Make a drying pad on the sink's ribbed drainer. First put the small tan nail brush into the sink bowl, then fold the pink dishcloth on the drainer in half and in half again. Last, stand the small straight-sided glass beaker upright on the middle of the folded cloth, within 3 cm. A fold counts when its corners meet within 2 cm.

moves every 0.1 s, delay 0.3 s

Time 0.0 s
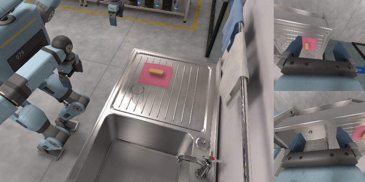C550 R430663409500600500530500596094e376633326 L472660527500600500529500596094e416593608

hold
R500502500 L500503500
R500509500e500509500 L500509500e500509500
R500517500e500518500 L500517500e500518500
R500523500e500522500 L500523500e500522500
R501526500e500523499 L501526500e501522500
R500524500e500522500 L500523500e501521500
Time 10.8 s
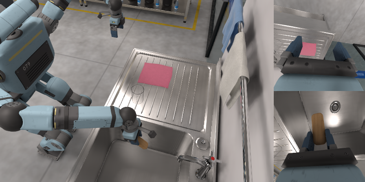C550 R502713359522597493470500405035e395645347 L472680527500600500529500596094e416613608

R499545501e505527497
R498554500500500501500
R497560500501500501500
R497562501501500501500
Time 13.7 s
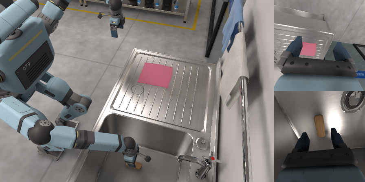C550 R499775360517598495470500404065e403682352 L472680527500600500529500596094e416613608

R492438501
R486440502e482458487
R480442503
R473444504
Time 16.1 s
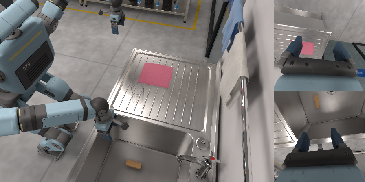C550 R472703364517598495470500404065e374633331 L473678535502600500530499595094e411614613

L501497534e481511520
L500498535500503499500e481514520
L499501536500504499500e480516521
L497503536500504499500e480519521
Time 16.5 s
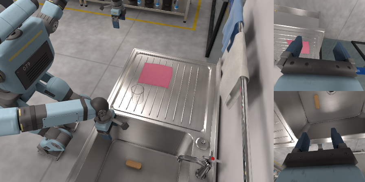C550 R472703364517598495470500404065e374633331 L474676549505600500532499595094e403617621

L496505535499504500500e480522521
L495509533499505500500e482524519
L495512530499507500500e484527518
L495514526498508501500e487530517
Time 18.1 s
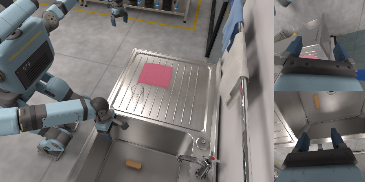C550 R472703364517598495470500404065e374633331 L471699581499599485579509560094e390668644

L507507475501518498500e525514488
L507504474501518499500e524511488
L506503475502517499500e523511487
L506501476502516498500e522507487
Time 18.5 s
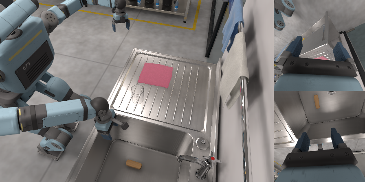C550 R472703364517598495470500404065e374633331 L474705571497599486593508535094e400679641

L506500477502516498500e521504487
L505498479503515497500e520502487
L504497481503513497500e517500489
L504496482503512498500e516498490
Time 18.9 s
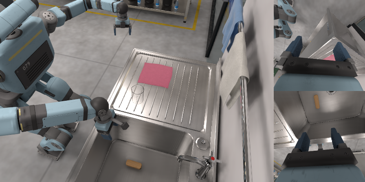C550 R472703364517598495470500404065e374633331 L477706560495599490599505509094e411683635

L504497484503510499500e515496490
L503497486503509498500
L502497488502508498500
L502497491502506499500e507497495
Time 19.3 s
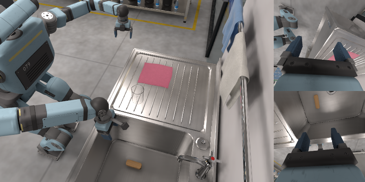C550 R472703364517598495470500404065e374634331 L479705551498600495599502488094e419683629

L502498494501504499500
L501499496501503499500
L500500498
hold
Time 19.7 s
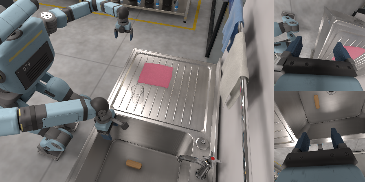C550 R472703364517598495470500404065e374633331 L480704546499600499597500476094e424682625

hold
L510500489
L521502476
L530503466
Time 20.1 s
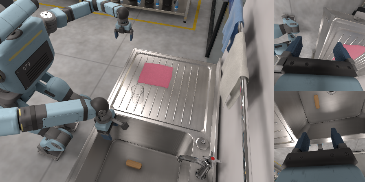C550 R472703364517598495470500404065e374633331 L480703545500600500596500473094e425682624

L536503460500500500497
L539503455e537502453
L541504453e535499450
L542504452
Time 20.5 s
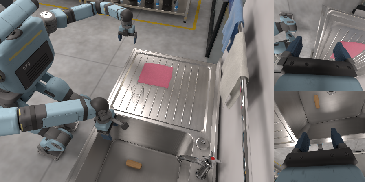C550 R472703364517598495470500404065e374633331 L489704535500600500596500473094e434684615

R500500500 L542504452
L542504453
L542504453
L539503456500500499497
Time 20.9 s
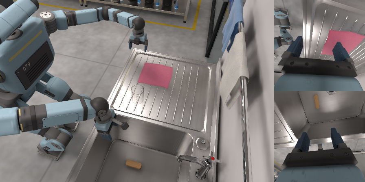C550 R472703364517598495470500404065e374634331 L507706515499600500596501473091e450685593

L535503461
L527502470
L519502479e504491469
L510501490
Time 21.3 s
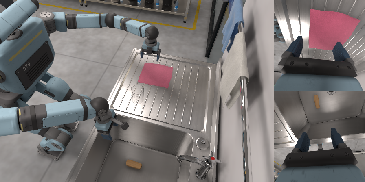C550 R472703364517598495470500404065e374633331 L525707494499600500596501473091e460684566

hold
L501500500
hold
hold
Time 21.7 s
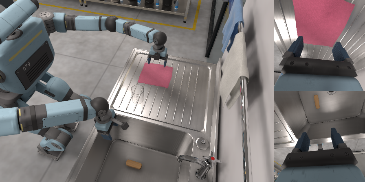C550 R472703364517598495470500404065e374633331 L533708484499600500596501473088e462680552

R500500500 L500513501
L500527502
L501538503
L501541503500499500500
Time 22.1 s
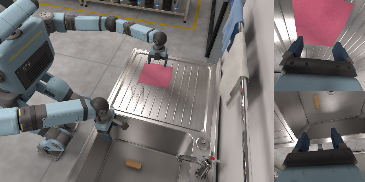C550 R472703364517598495470500404065e374633331 L534708484500600500596500473088e462680551

L500535502
L500527501
L500519500
L500512500
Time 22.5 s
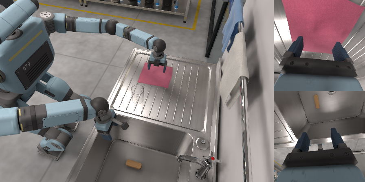C550 R472703364517598495470500404065e374633331 L534723485500600500596500474088e461688553

L500506500
hold
hold
hold
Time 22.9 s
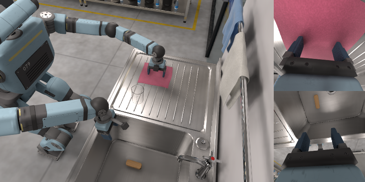C550 R472703364517598495470500404065e374633331 L534732485500600500597500474088e460693553

L500503500
L500504500
L500505500
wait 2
L500504501500500500490
L500504502500500500490
L500504502500500500490
L501504502500500500490
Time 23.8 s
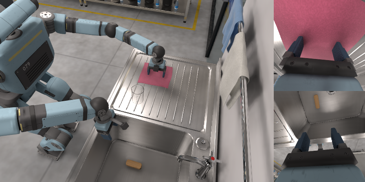C550 R472703364517598495470500404065e374633331 L534732485500600500597500474088e460693553

L501504503500500500490e501496503
L501504503500500500490e501496503
L501503503500500500490e500501502
L501503503500500500490
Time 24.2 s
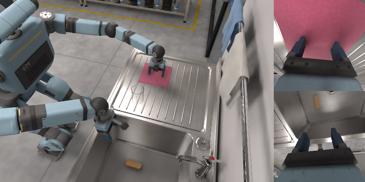C550 R472703364517598495470500404065e374633331 L534732486500600500597500474077e460693553

L501503502500500500490
L501503502500500500490
L501503502500500500490
L501503501500500500490
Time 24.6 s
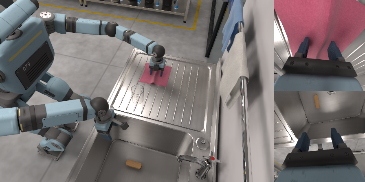C550 R472703364517598495470500404065e374634331 L534732487500600500597500474057e460692554

L500503500500500500490
L500503500500500500490
L500503501500500500490
L500503500500500500490
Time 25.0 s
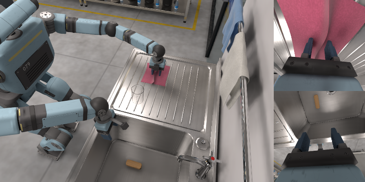C550 R472703364517598495470500404065e374634331 L534732487500600500597500474037e460692554

L501503500500500500491
L501503500500500500491
L500503500500500500495
hold
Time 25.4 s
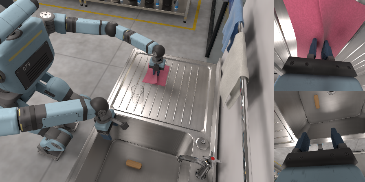C550 R472703364517598495470500404065e374634331 L534732487500600500597500474018e460692555

hold
hold
hold
hold
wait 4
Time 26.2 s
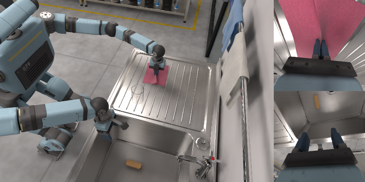C550 R472703364517598495470500404065e374634331 L534732487500600500597500474002e460692554

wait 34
L503492498499500497500
L507480496498500493500
L509472494498500490500
L509470493497500489500
L511473494497500488500
L514477495497500488500
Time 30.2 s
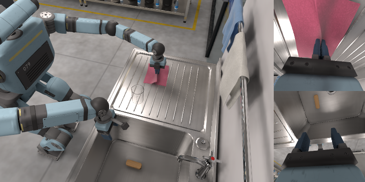C550 R472703364516599495470500404065e374634331 L537727486507600498596492474002e460690555

L516480495496500487500
L516482495496500486500
L516483496496500486500
L514485496497500488500
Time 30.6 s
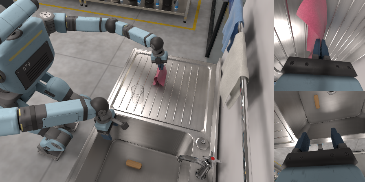C550 R472703364517598495470500404065e374634331 L542715483526596493593474475002e461686557

L508492498498500493500
L502498499
L500500500e500496502
hold
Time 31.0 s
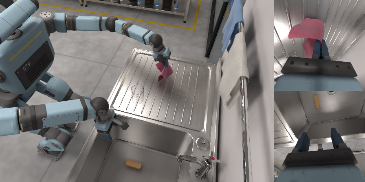C550 R472703364517598495470500404065e374634331 L548708482543590489586455477002e461685559

hold
hold
hold
hold
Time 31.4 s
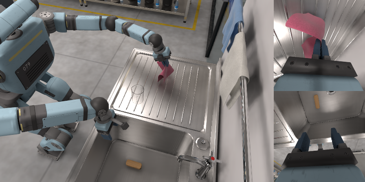C550 R472703364517598495470500404065e374634331 L549708481544589488586455477002e461684559

hold
hold
hold
L493506502501500502500
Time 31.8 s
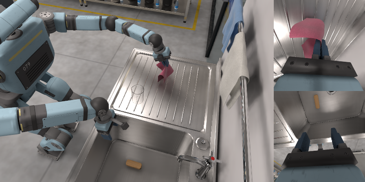C550 R472703364517598495470500404065e374634331 L549708481544589488586455477002e461684559

L485511504501500504500
L482512505501500504500
L481510505
L480509505500500502500
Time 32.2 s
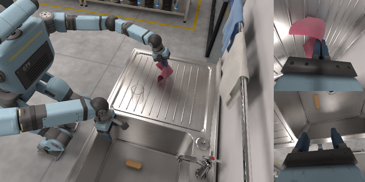C550 R472703364517598495470500404065e374634331 L546710482542590489587457477002e461684560

L479507506
L479506506
L479506506501501501500
L479507506
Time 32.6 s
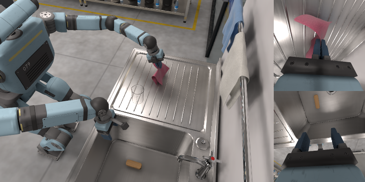C550 R472703364517598495470500404065e374634331 L538714484539592489589460477002e459688566

L479507505
L480508506
L480508505
L481508505
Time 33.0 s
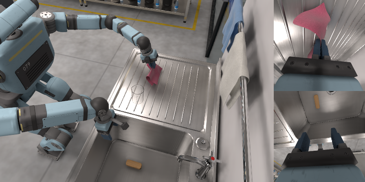C550 R472703364517598495470500404065e374634331 L528717487538592490589461476002e457690574

L481509505499500499500e494502515
L483510505499500498500
L484511504499500497500
L485511504499500496500
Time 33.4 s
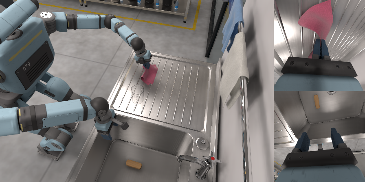C550 R472703364517598495470500404065e374634331 L520720489538592490589460476002e454693580

L487510504499500495500
L490509503497500490500
L493508502496500486500
L494507502496500484500
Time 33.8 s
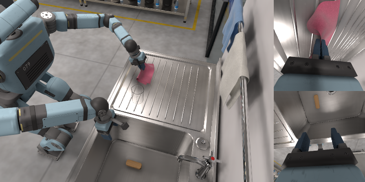C550 R472703364517598495470500404065e374634331 L512726491544589488586455476002e451695587

L494506501496500484500
L496504501497500490500
hold
hold
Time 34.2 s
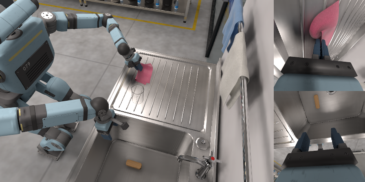C550 R472703364517598495470500404065e374634331 L509729492562577484574436480002e447698593

hold
L509495499502500506500
L519489498504500512500
L522486497504500515500
L522485497504500516500
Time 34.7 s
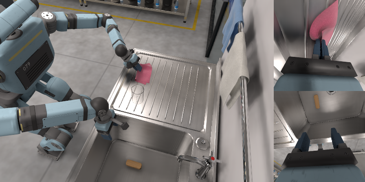C550 R472703364517598495470500404065e374634331 L508729492566573482570432481002e445700596

L522484497504500515500
L523484498504500514500
L526485498503500510500
L530485498501500505500e510486478
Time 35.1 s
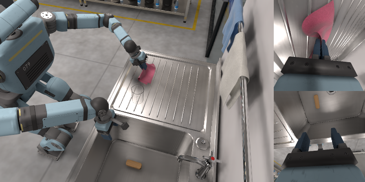C550 R472703364517598495470500404065e374633331 L517724491549586487583450477002e451695587

L533485499
L535485500500500498500
L535486499499500496500
L534487499
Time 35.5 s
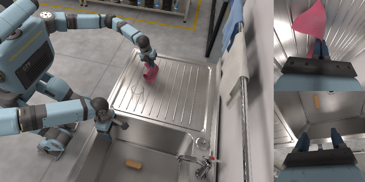C550 R472703364517598495470500404065e374633331 L529717490535593490590464475002e456689576

L529489500500499497500
L522491499500499497500
L512495500
hold
